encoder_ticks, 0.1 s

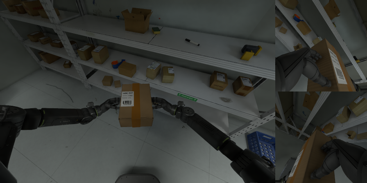R joints 19 39 -43 84 136 -26 4, 524 -95 992, -1 100 -1, 95 1 -31, 74, tips 10 -3 104, 17 83 105, 1 84 104, -10 84 102, -23 82 89. L joints 67 47 -120 84 -114 -37 -71, 521 113 993, 1 -100 0, -95 -1 31, 73, tips 9 1 105, 17 -82 105, 2 -87 104, -11 -83 102, -23 -82 89. Torso joints 879. Base. Head 0 49. Camera 136 0 1546, 66 0 -75, 0 -100 0
2262,2488,1559,3002,3599,1753,2097,74,10,-3,104,17,83,105,1,84,104,-10,84,102,-23,82,89,2807,2578,678,3007,754,1630,1238,73,9,1,105,17,-82,105,2,-87,104,-11,-83,102,-23,-82,89,879,0,0,2048,2046,2601

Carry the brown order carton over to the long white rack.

2262,2479,1556,3008,3597,1754,2096,73,13,-3,104,18,82,105,4,82,105,-10,83,102,-24,83,88,2805,2571,684,3013,757,1631,1230,74,12,3,105,18,-83,105,4,-83,105,-11,-83,102,-23,-82,89,880,24,-30,1982,2046,2601
